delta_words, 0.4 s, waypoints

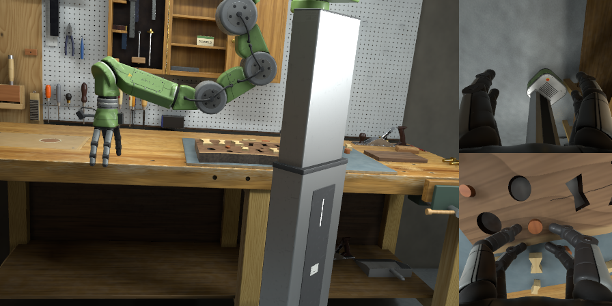R 325 379 2065, 0 100 0, -99 0 13, 43, tips 18 -29 146, 18 30 146, -18 24 146, -18 -24 146. L -349 332 1319, 0 100 0, 2 0 100, 126, tips 18 74 147, 18 -74 147, -18 -74 147, -18 74 147. Base. Camera 1315, 2 22 98, 100 -8 0

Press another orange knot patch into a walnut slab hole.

R left 2 up 21 away 2 tipaway 0 close 7t500502500i500497500m500501500r500499500 L right 0 B500500500
